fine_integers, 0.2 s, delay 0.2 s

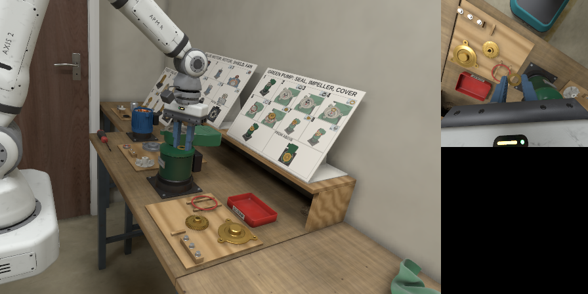R 489 5 992, 0 -1 -100, -59 81 0, 26. Camera 137 -709 1292, 52 78 -35, 85 -51 14
48942,487,99164,9635,-29827,89,2598

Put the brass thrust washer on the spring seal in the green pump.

52621,10214,103709,9640,-29826,89,1971
